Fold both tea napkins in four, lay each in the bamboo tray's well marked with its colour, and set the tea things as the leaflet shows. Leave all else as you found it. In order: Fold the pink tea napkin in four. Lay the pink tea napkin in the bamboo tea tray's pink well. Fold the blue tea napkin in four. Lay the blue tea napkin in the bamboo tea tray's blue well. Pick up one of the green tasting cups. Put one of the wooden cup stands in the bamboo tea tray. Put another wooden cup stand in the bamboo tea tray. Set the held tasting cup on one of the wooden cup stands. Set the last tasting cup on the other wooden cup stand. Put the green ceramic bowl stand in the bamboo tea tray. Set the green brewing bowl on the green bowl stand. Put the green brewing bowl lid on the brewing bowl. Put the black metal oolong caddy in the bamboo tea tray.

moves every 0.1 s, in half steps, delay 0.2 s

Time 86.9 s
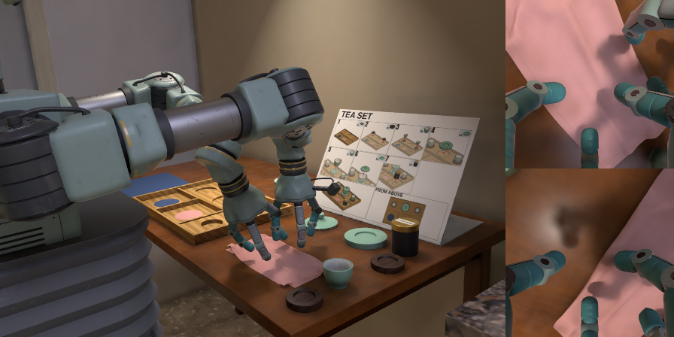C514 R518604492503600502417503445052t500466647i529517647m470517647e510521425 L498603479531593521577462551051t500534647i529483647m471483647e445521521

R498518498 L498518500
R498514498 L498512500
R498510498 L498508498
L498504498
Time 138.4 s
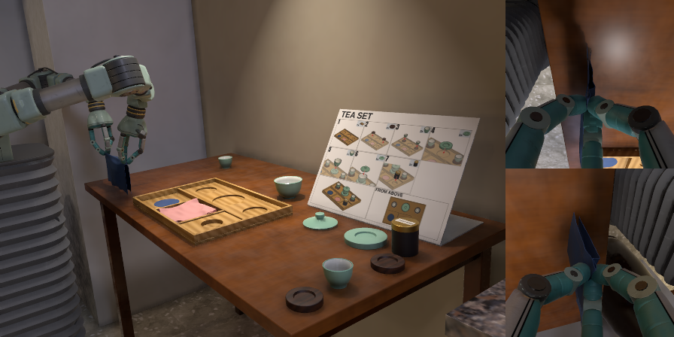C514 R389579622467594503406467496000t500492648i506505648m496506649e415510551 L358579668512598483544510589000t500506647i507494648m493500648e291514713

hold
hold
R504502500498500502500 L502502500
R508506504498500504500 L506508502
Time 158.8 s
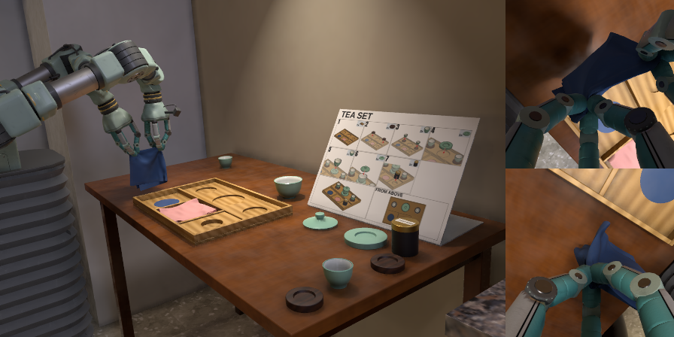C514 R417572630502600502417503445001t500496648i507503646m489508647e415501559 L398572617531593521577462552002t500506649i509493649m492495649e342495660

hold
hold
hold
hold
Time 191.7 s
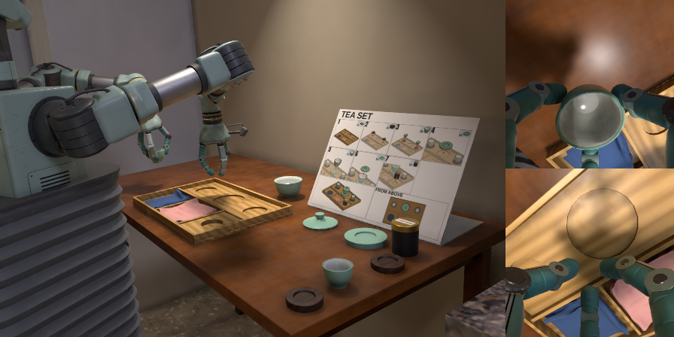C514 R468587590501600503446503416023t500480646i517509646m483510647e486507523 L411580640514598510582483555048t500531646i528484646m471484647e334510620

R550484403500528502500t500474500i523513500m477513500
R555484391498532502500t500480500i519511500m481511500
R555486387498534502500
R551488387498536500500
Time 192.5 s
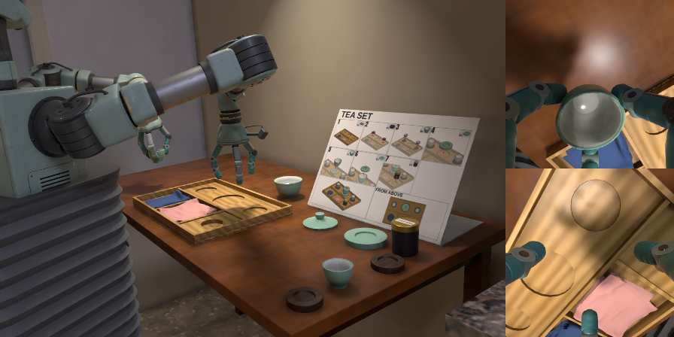C514 R484583559501600502422502438090t500447646i546526647m454526647e497505493 L411580640514598510582483555048t500531646i528484646m471484647e334510620

R543490386498534500500
R541492386498534500500e505542386
R541494386498534500500e497548386
R539496384498534500500
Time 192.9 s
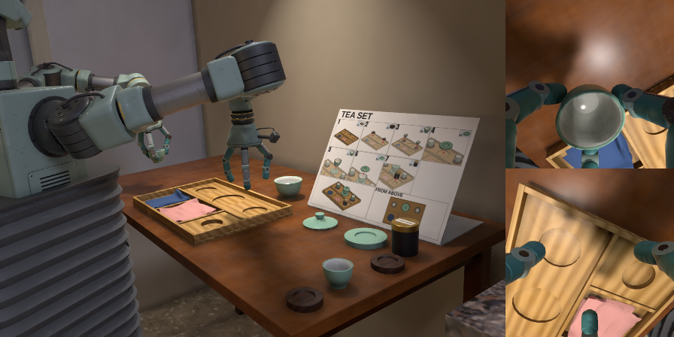C514 R492581540501600501411501455090t500447646i546526647m454527647e500509473 L412580640514598510582483555048t500531646i528484646m471484647e335510620

R537498382498532500500
R533498380498532500500
R531500380498530500500
R529502378498532500500
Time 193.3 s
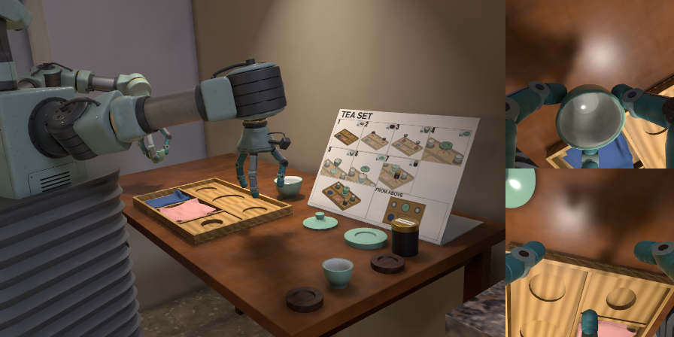C514 R499581520500600501404501473090t500447646i546526647m454527647e499518452 L412580640514598510582483555048t500531646i528484646m471484647e335510620

R527504377498532500500
R524506375498532500500e449578409
R522506375498530500500e443572412 Li491507497m510506497
R522508375498530500500
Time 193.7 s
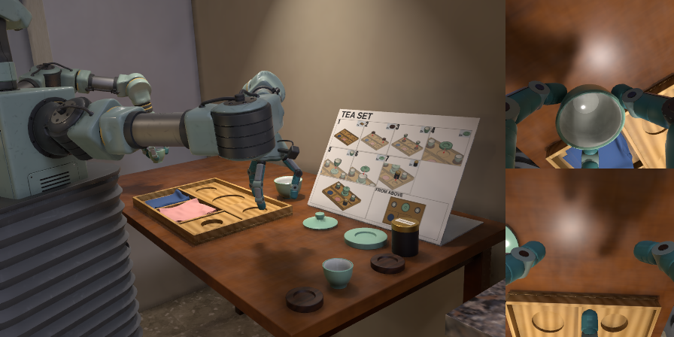C514 R505582500500600501400500491090t500447646i546526647m454527647e493530433 L412580640514598510582483555048t500531646i528484646m471484647e335510620

R522510375498532500500
R520510375498532500500e434524426
R518508375498532498500e432506428
R517510377498530498500e432494434
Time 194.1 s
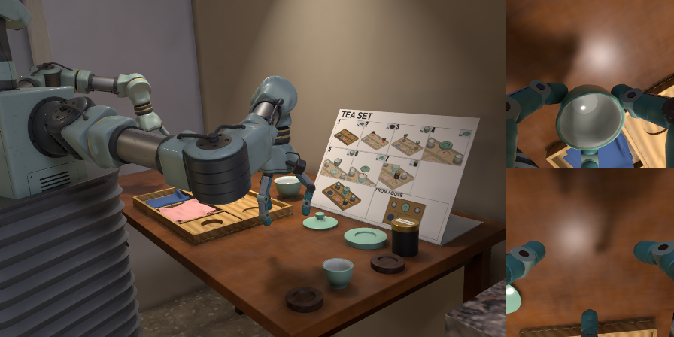C514 R509584479500600501400500510090t500447646i546526647m454527647e482543418 L411580640514599510582483555047t500531646i528485646m471483647e335510620

R517510379498530498500e435492442 Li491504497
R515516381498528500500
R511526382498528500500
R508528394500524500500
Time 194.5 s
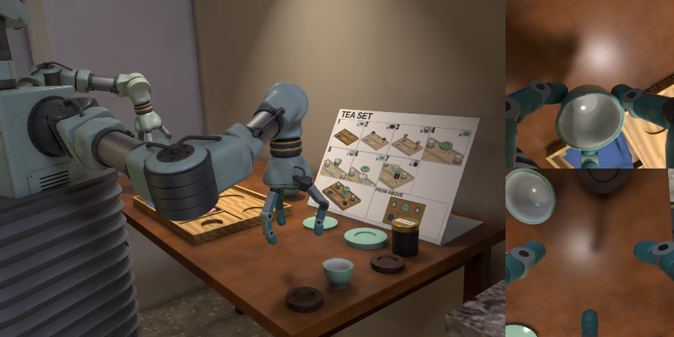C514 R512587458500600501404500527090t500447646i546526647m454527647e470543406 L412580640514598510582483555047t500530646i528485646m471483647e335510620

R508528406500520498500
R504524426500516498500
R503518444498512500500
R500510468e490510495
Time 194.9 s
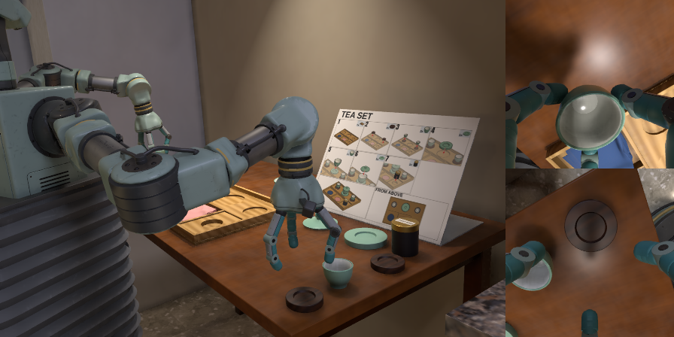C514 R515592441500600501409500541090t500447646i546526647m454527647e460545398 L412580640514598510582483555047t500530646i528485646m471483647e335510620

hold
hold
hold
hold
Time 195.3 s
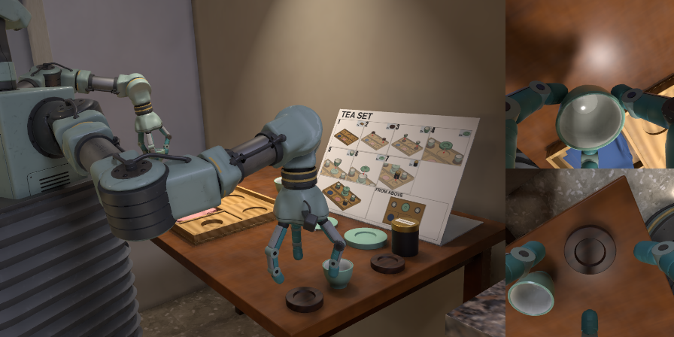C514 R515594435500600500410500544090t500447646i546526647m454527647e457546397 L412580640514599510582483555047t500530646i528485646m471483647e335510620

hold
R498514502t500502500i499499500m501499500 Li492504498m509508497
R498530502t500509500i490494499m510494499
R498546502t500504500i497498500m503499500
R498550502t500508499i491495499m509495499
R498548500t500498500i502501500m498501500
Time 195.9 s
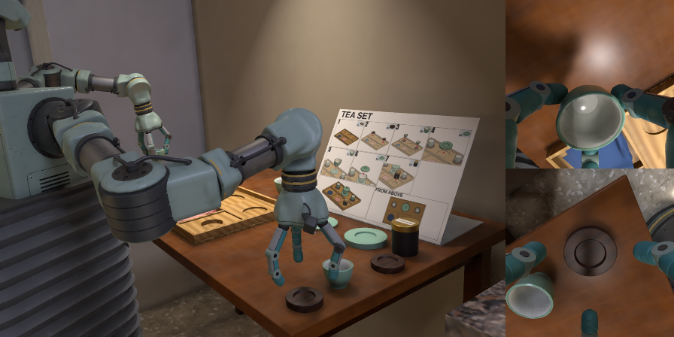C514 R515596435500600500410500544085t500450646i544525646m456525647e457547397 L412580640514598510582483555047t500530646i527485646m471484647e335510620

R498542500
R496532500e496526506
R496522502e498522506
R496512502e498516504
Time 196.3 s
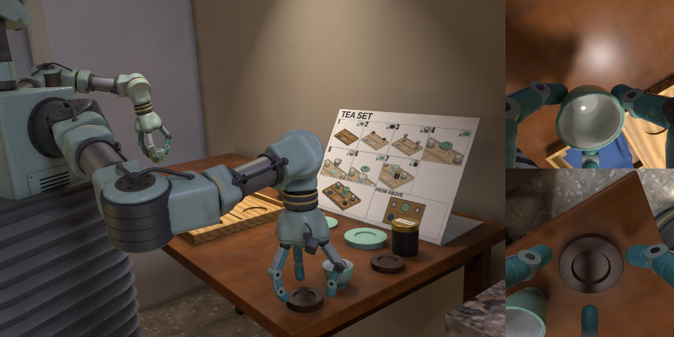C514 R515605435500600500410500544078t500452646i540523646m459523646e456551397 L412580640514598510582483555047t500530646i527485646m471484647e335510620

R498508500e500508502
Re502504500
hold
hold
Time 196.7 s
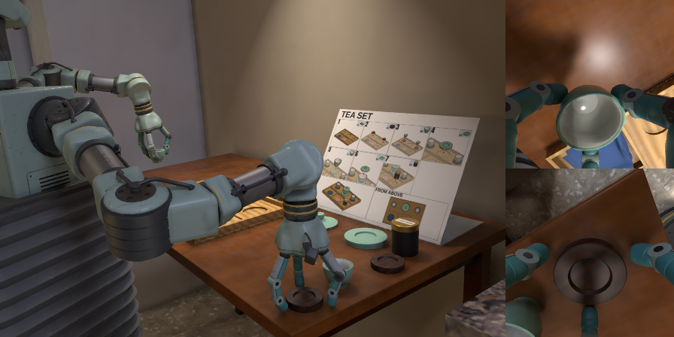C514 R515608436500600500410500544081t500451646i542524646m458524646e456554398 L412580640514598510582483555047t500530646i527485646m471484647e335510620

hold
hold
hold
Rt500505500i495498500m504498500
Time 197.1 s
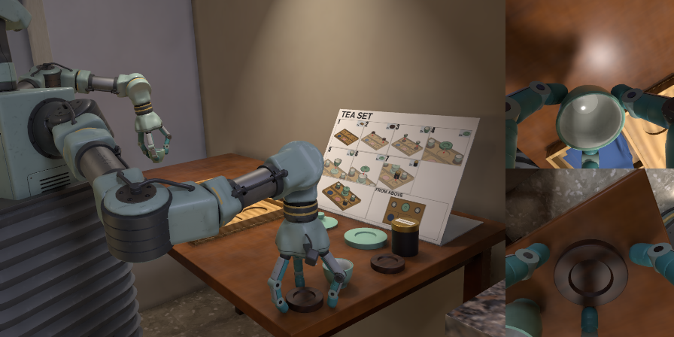C514 R515609436500600500410500544081t500451646i542524646m458524646e456554398 L412580640514598510582483555047t500530646i527485646m471484647e335511620

hold
Rt500505500m504498500
Rt500505500i496497500m504498500
Rt500505500i496497500m504498500
Rt500505500m504498500 Li492503498m510506497
